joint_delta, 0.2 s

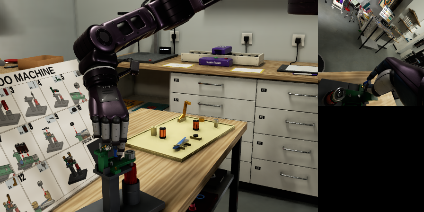R joints 63 12 -86 65 100 -59 -66, 471 81 154, 0 -1 -100, -31 95 -1, 2, tips 13 28 104, 14 48 106, 6 37 56, -8 35 50, -18 34 45. Torso joints 889. Base. Camera 435 683 402, -6 -96 -27, -100 7 0

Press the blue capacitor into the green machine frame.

R491490501480497505487498t501505499i501495498m500500501r500500500l500500500 B500500500
